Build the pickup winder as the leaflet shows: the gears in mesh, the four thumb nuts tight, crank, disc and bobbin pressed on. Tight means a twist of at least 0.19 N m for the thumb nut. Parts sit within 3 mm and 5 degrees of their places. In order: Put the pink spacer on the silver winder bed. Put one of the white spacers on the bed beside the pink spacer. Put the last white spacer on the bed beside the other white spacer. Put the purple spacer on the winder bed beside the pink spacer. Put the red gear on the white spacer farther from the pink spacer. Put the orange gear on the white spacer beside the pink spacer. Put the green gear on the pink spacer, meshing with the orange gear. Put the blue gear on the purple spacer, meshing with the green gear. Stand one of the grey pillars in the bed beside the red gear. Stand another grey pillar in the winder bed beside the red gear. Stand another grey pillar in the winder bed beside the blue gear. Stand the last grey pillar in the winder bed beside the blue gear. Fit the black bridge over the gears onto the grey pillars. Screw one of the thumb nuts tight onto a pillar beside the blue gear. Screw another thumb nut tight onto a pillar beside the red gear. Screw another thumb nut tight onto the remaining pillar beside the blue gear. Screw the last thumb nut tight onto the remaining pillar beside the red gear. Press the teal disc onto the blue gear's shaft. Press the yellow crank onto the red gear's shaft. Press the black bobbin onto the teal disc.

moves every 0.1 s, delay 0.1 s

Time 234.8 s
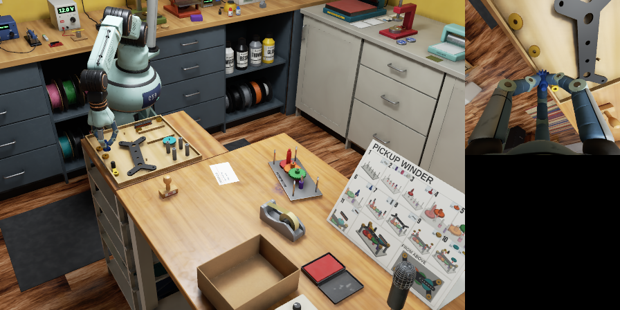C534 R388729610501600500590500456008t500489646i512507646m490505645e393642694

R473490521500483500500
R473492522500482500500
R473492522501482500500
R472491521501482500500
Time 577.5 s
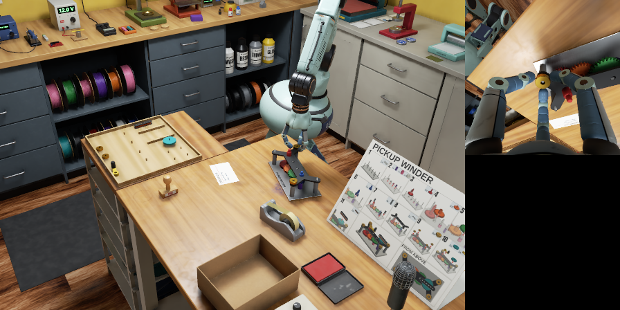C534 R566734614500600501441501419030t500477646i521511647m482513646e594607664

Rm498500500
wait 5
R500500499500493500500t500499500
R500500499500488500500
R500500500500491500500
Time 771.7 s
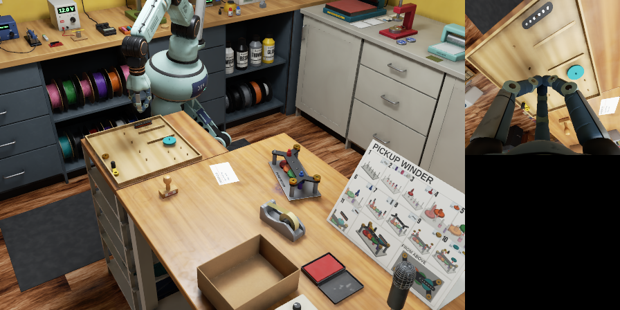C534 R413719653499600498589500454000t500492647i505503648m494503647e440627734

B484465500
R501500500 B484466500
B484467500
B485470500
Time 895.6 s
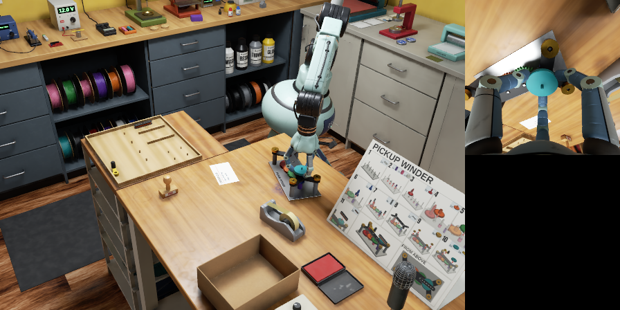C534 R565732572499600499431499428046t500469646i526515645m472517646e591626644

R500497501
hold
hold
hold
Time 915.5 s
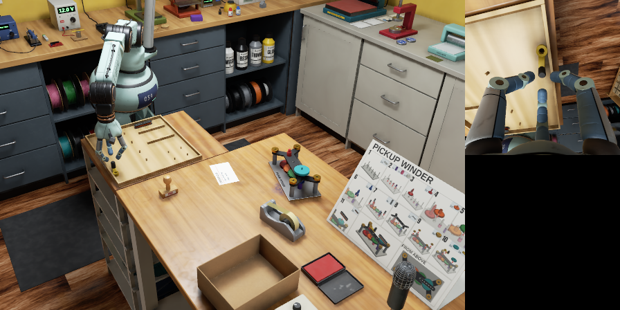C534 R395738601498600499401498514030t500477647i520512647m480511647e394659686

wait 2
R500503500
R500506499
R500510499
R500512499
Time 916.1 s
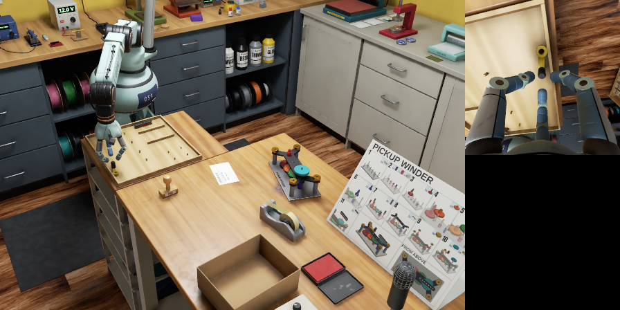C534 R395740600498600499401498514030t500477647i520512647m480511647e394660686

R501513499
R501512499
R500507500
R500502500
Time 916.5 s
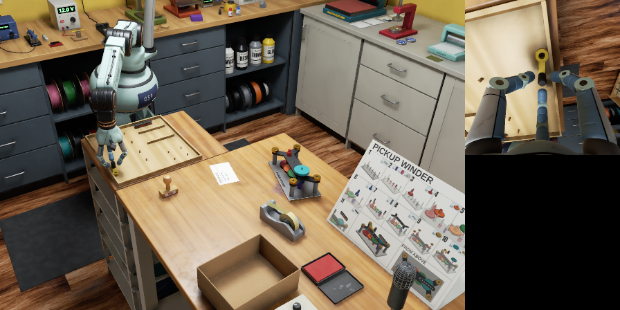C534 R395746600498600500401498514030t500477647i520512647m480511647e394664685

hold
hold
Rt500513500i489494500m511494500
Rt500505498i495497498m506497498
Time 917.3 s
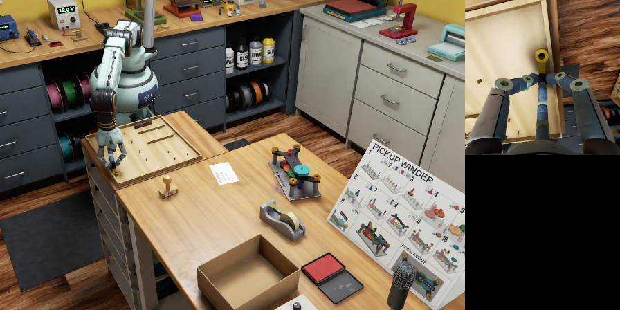C534 R395746600498600499401498514013t500486646i513507646m488507646e394663685

Rt500516492i480489487m519489487
Ri481489488
hold
hold
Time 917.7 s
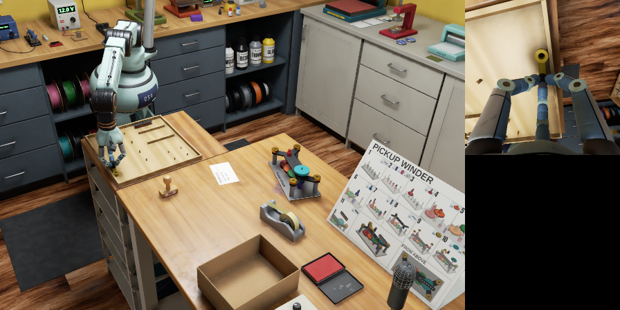C534 R395746600498600499401498514010t500487646i511507646m489507645e394663685

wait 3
R500497500
R500495500
R500494500
R500494500
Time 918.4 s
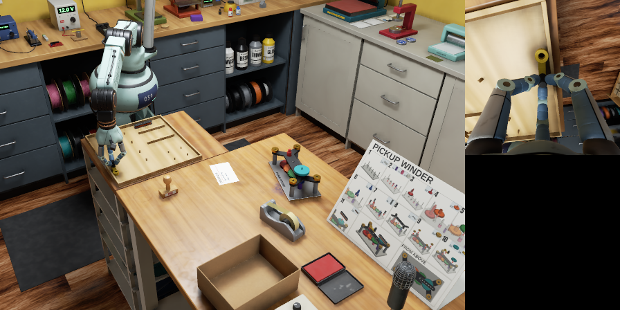C534 R395744600498600499401498514010t500487646i511507646m489507645e394663685

R500491501
R500488503
R501486504
R501485504
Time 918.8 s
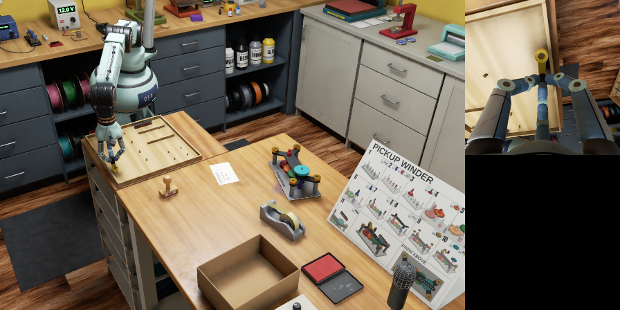C534 R395740601498600499401498514010t500487646i511507646m489507645e394660686

R500491503
hold
hold
hold
hold
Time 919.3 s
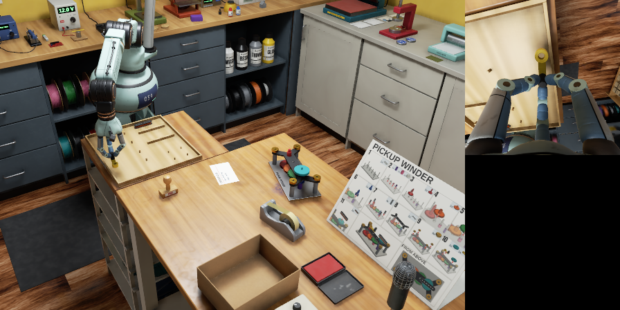C534 R396737602498600499401498514010t500487646i511507646m489507645e395656687

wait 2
R499499502500496500500
R497497505500492500500
R494494507500488500500
R492493508500485500500
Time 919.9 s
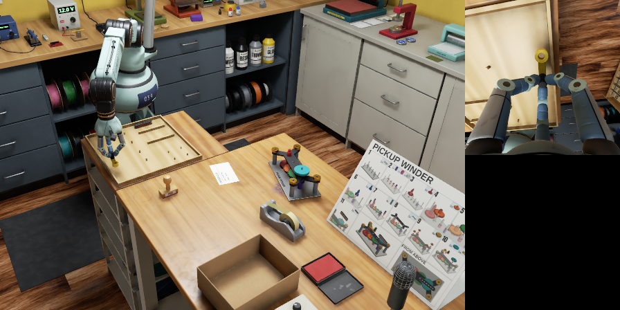C534 R395736603498600499400498506010t500487646i511507646m489507645e394653689

R491493510500484500500
R491493511500483500500
R491492511501483500500
R491493510501483500500
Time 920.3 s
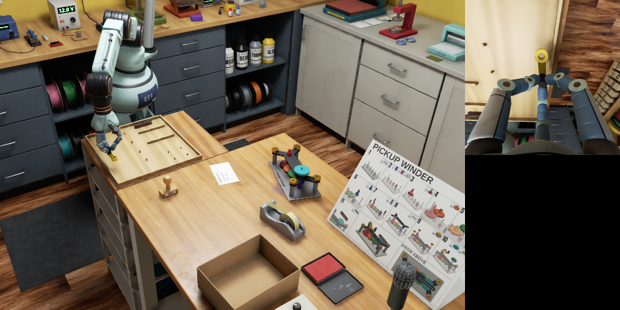C534 R391733607498600499401498484010t500487646i511507646m489507645e394646691

R491493509500483500500m517489489
R491492509500483500500
R491493510500483500500
R490493510501483500500
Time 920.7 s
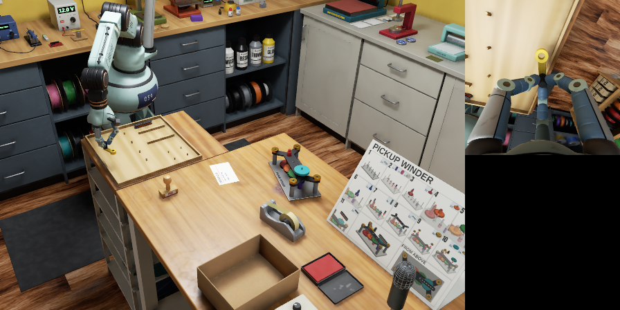C534 R387730611499600498410498457010t500487646i511507646m489507645e392639695

R490493510501483500500
R491493510500483500500
R492493510500483500500
R492492511500483500500
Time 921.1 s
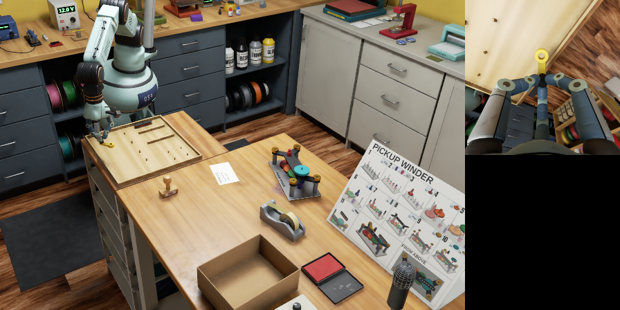C534 R383727616499600498424498435010t500487646i511507646m489507645e391633699

R491493510500483500500
R491493509501483500500
R491493509501484500500
R491493510500483500500
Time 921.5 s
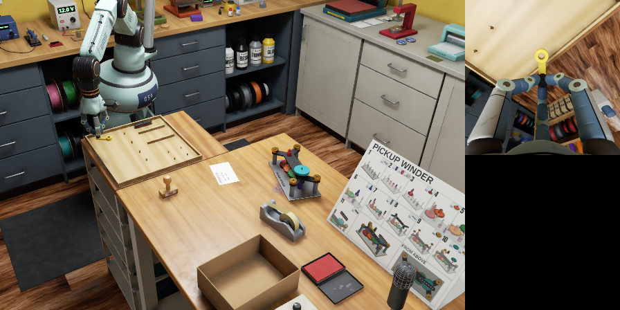C534 R379724620500600499443499418010t500487646i511507646m489506645e389629702

R491493510500483500500
R491492510500483500500
R491493510501483500500
R491494510500483500500
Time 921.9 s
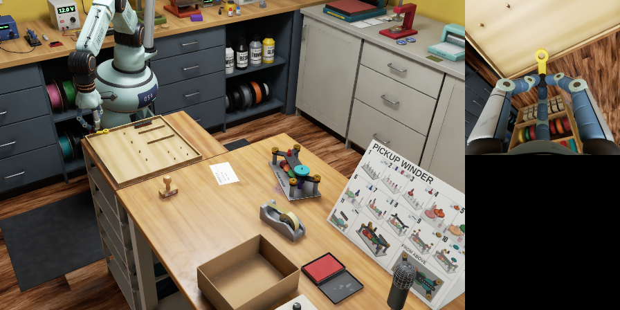C534 R375720624500600498466498406010t500487646i511507646m489506645e388624705

R490496510500484500500
R490497510500484500500
R489498511500483500500
R489498512501483501500
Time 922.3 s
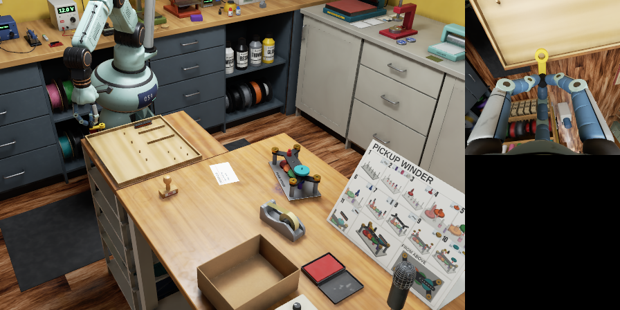C534 R371719628501600498488498401010t500487646i511507646m489506645e387622708

R489497511501483501500
R488497510500483500500
R489498510500484500500
R490498510500484500500
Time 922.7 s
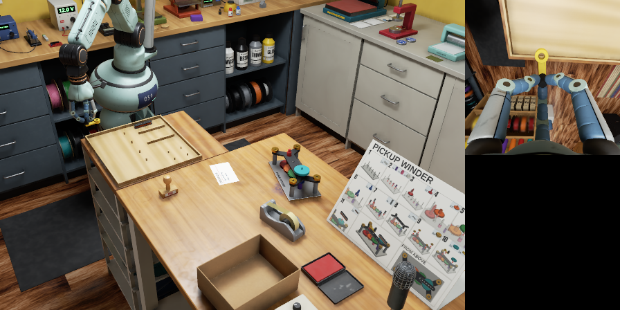C534 R365718634501600498517498401010t500487646i511507646m489506645e385618711

R490498511500483500500
R490498512500483500500
R490498512501483500500
R489498511501483500500
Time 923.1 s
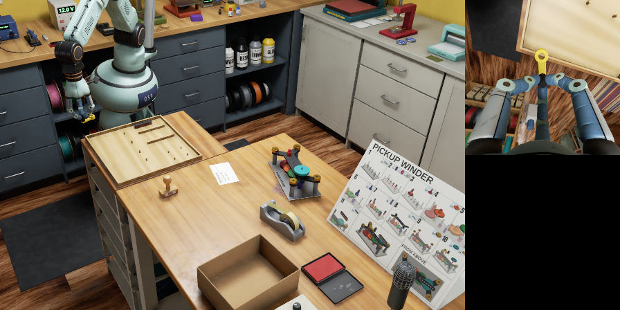C534 R362717638501600498538498408010t500487646i511507646m489506645e383616713

R488499511500483500500
R489499511500484500500
R490498511500484500500
R490498510500483500500
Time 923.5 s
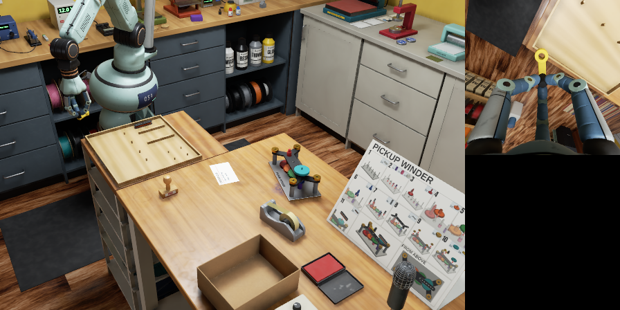C534 R356716643502600499563498422010t500487646i511507646m489506645e381614717

R489498510500483501500
R489498512500483501500
R489498512500483500500
R489497512501483500500
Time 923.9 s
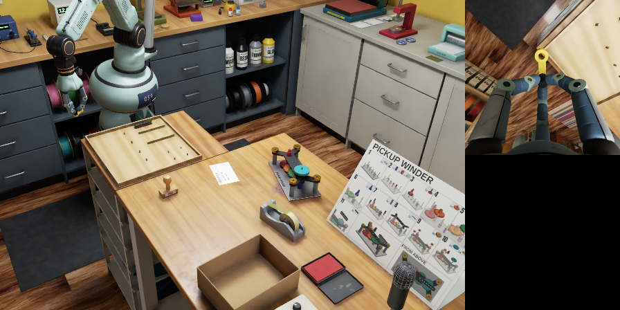C534 R352715648502600499581498441010t500487646i511507646m489506645e380611719

R489497511501483500500
R490498510500484500500
R491499508500488500500
R493499506500492500500i482489488m517491489
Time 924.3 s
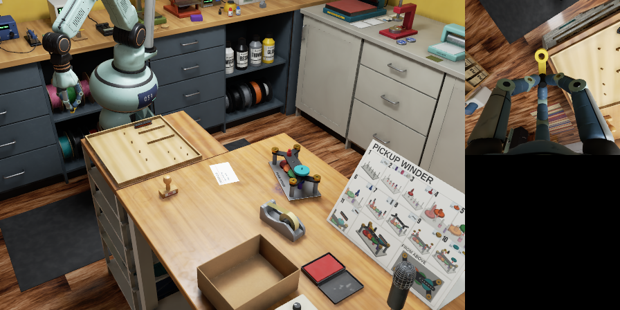C534 R347715652502600500592498460010t500487646i511507646m489506645e379610721

R497499503500495500500
hold
hold
hold
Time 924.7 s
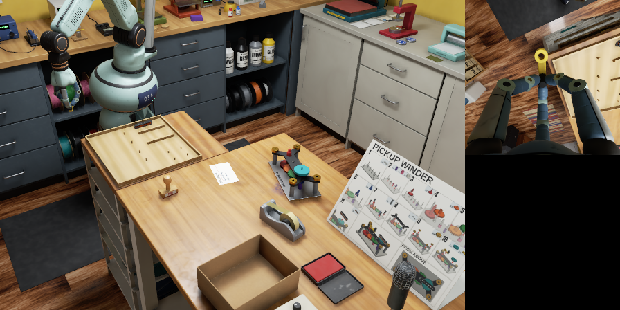C534 R346714654502600500595498468010t500487646i511507646m489507645e378610722

B501501500
B502504500
B505508500
B508513500
B510517500
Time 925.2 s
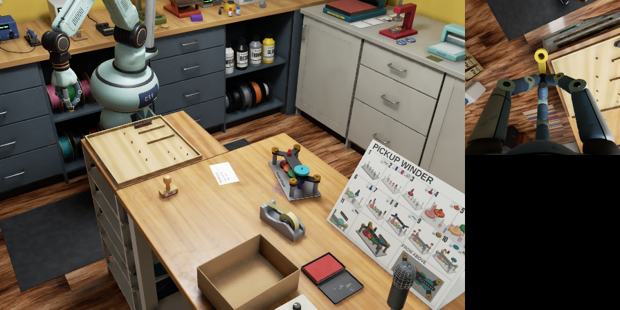C534 R348714655502600500595498468010t500487646i511507646m489507645e382610724

B512521500
B514524500
B516527500
B518530500
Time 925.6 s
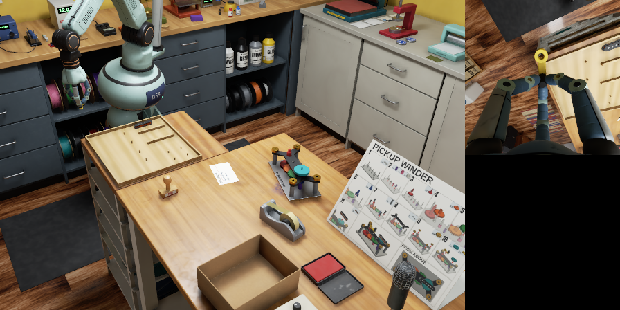C534 R356714660502600500595498468010t500487646i511507646m489507645e389610728

B520533500
B521535501
B521536501
B522537500
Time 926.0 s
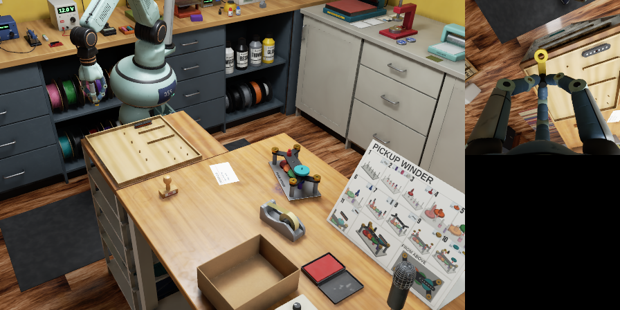C534 R373714669502600500595498468010t500487646i511507646m489507645e407610738

B523538500
B523538500
B522537500
Rt500515491m516490490 B521537500
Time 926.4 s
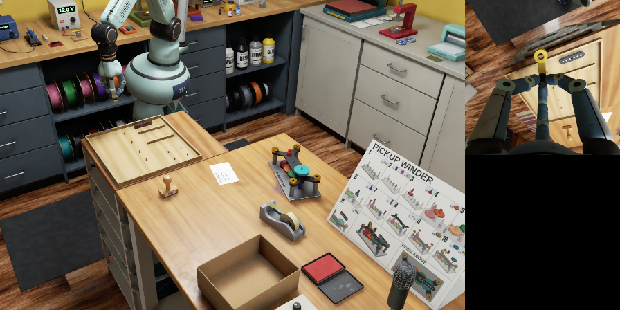C534 R388714677502600500595498468010t500487646i512507646m489507645e420610745

B521535500
B520534500
B519531500
B517529500
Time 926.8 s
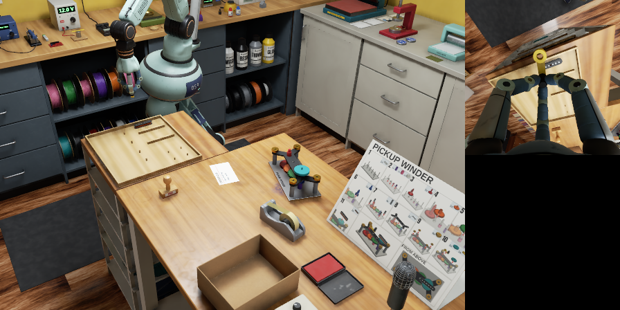C534 R403714686502600500595498468010t500487645i512507646m489507645e435610754

B515525500
B513522501
B510517501
B508513500
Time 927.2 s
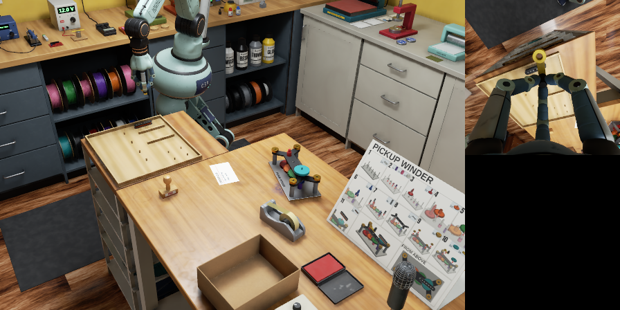C534 R415714692502600500595498468010t500488645i512507646m489507645e447610761

B506509500
B503506500
B502502500
B506501500
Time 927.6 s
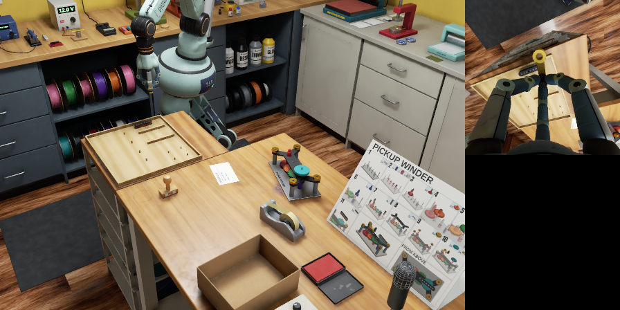C534 R419714695502600500595498468010t500488645i512507646m489507645e451610763

B514503500
Rt500515492m516488490 B523505500
B532507500
B540509500
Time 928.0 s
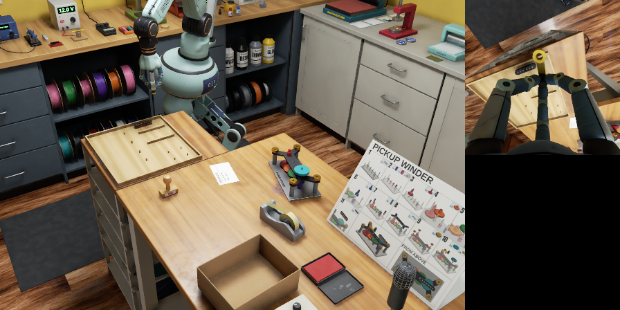C534 R426714693502600500595498468010t500487645i512507646m489507646e460610760

B546510500
B551511500
B556512500
B561513500
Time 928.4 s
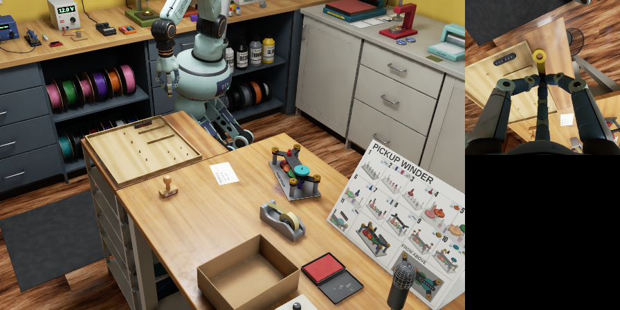C534 R443714687502600500595498468010t500487645i512506646m489507646e475610756

B564514500
B568514500
B569514500
B570515500
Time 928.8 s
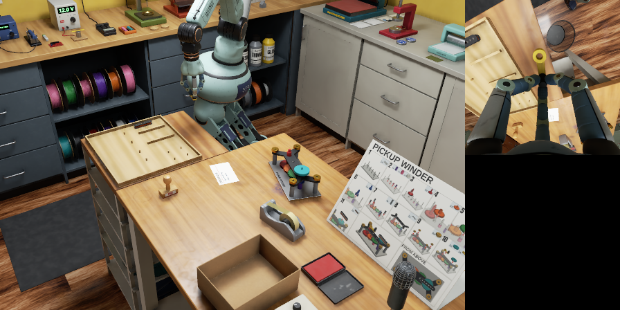C534 R473714677502600500595498468010t500487645i512506646m489507646e510610744

Ri481490488 B568515500
R499500501 B567515500
B565514500
B562513500
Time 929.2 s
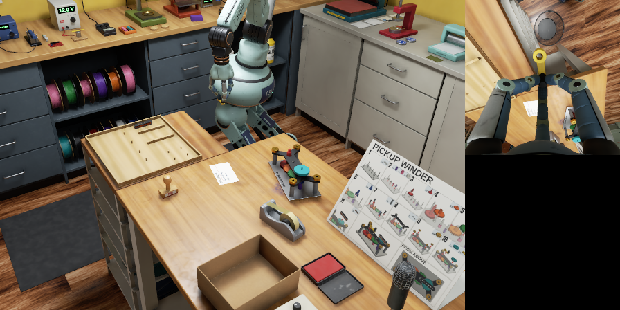C534 R499714669502600500595498468010t500487645i512507646m489507646e532610738

B559512500
B554511500
B547510500
B541509500
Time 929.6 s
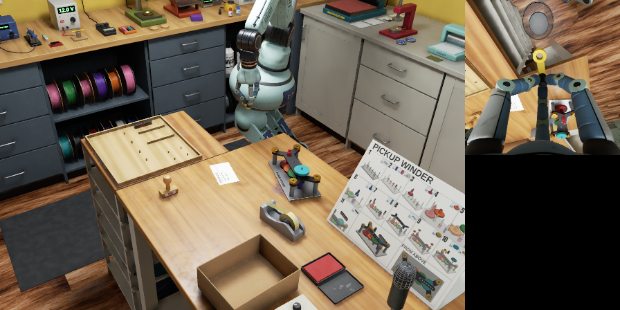C534 R527714660502600500595498468010t500487645i511507646m489507646e561610728

B534507500
B526506500
B518504500
B510502500
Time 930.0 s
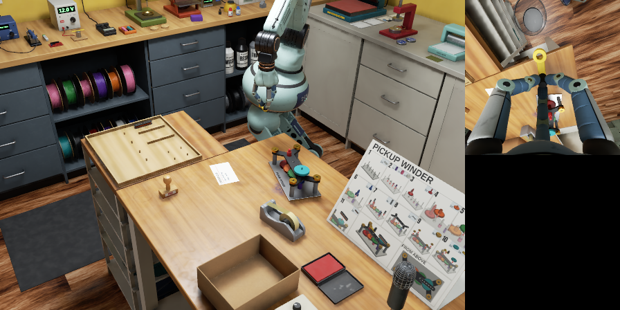C534 R539714656502600500595498468010t500487645i511507646m489507646e571610725

B504499500
B505495500
B511489500
B518483500
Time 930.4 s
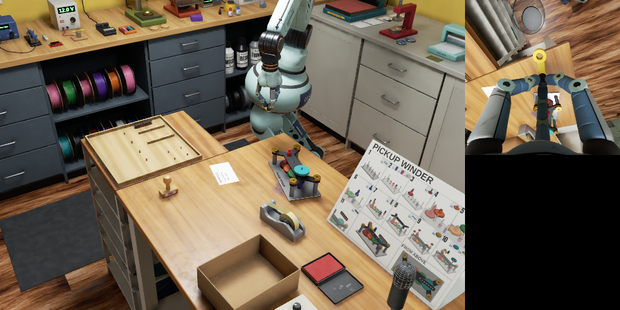C534 R541714655502600500595498468010t500487645i511507646m489507646e574610723

B523478500
B528474500
B531470500
B535467500
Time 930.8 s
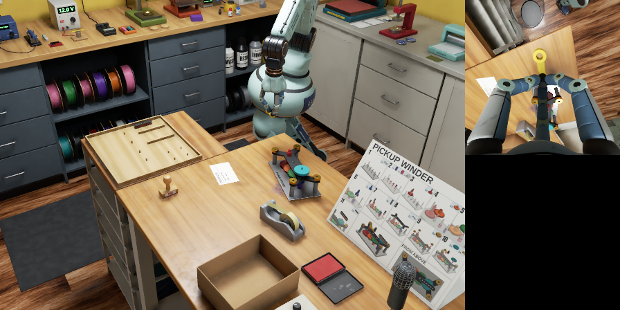C534 R545714643502600500595498468010t500487645i511507646m489507646e578610711

B537465500
B538464500
B537465500
B535466500
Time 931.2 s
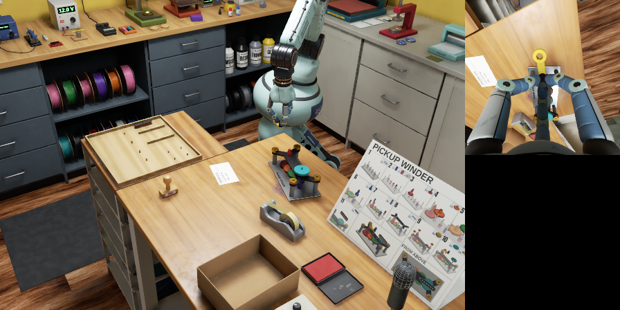C534 R551714621502600500595498468010t500487645i511507646m489507646e584610690

B533468500
B529472500
B525476500
B521480500
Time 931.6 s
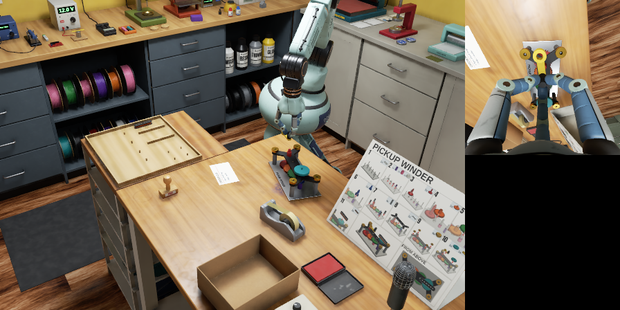C534 R557715602502600500595498468010t500487645i511507646m489507646e589610671

B515486500
B509491501
hold
Ri481491488m516488489
